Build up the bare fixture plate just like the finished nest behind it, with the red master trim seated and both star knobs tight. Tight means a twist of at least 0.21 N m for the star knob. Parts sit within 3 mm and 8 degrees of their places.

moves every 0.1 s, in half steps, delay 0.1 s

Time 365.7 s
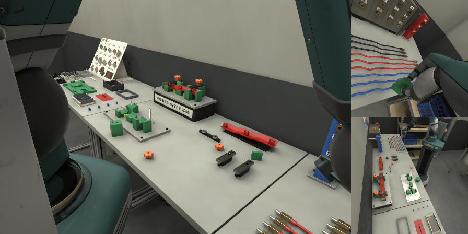C524 R569573285504600493599495487002t516534624i516557625m507545562e492447299

hold
Rt503515495i502487495
hold
B500500503
B499500512
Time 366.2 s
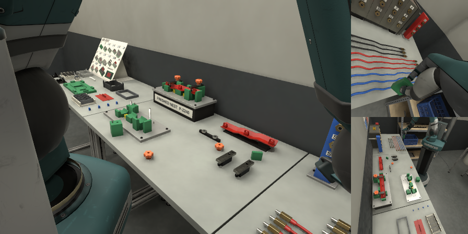C524 R569573286504600493599495488002t517534624i516557625m507545562e492447299

B498500526
B496500540
R499500503 B495500553
B494500564
B494500572
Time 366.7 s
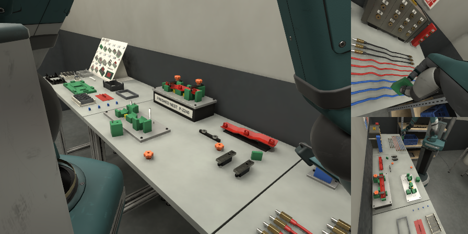C524 R569573301505600494600495502002t517534624i516557625m507545562e490447303

B493500577
B493499579
R500498500 B493499580
B493499577
Rt501514495 B493500571
